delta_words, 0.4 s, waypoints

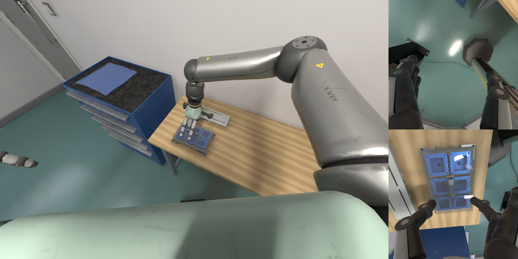R -1 563 416, -2 100 -4, -43 -5 -90, 66, tips 0 -43 145, 23 102 130, 0 41 147, -23 101 130. L -485 312 106, 0 100 0, 100 0 7, 126, tips 0 76 145, 23 -74 147, 0 -74 147, -23 -74 147. Base. Camera 718, 0 83 56, 100 0 0

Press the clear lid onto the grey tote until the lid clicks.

R left 10 up 36 near 20 tipaway 2 tipright 1 open 4t500497500i500500500m500502500r500502498 L right 0 tipaway 0 B500500500
